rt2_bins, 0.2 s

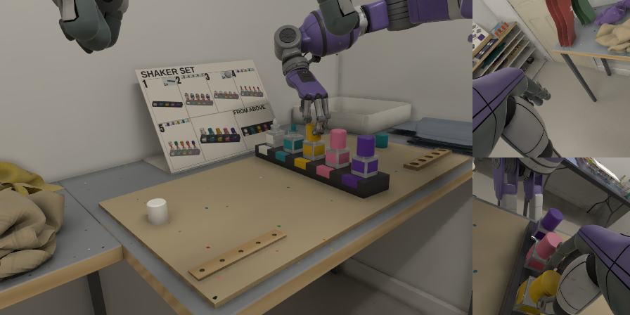R 383 -359 118, -1 0 -100, -49 87 0, 28, tips 14 25 124, 24 68 125, 6 69 125, -10 43 56. L 431 329 331, 0 0 -100, -94 -34 0, 96, tips 15 12 123, 21 -106 124, 4 -106 125, -13 -107 122. Base. Camera 389 512 318, 20 -93 -30, -98 -20 -5

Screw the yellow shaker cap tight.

0 128 128 128 127 127 46 220 128 128 128 128 128 128 128 128 128 128 128 128 128 128 128 128 128 128 0 128 128 128 128 128 128 128 128 128 128 128 128 128 128 128
